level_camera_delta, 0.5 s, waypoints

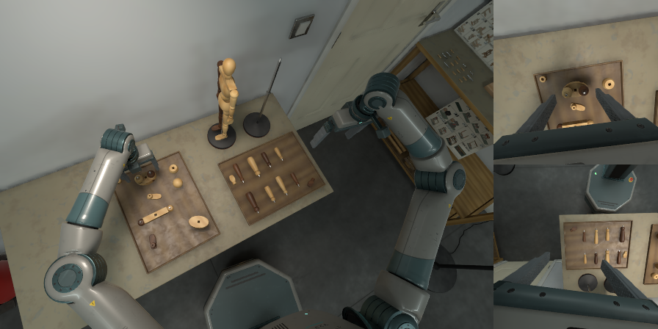R 394 707 374, 0 100 0, -95 0 -31, 128. L -265 922 294, 1 100 0, 88 0 48, 99. Base. Camera 1028, 13 93 35, 99 -14 0

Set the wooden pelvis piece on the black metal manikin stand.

R500500500 L499568499499501501500
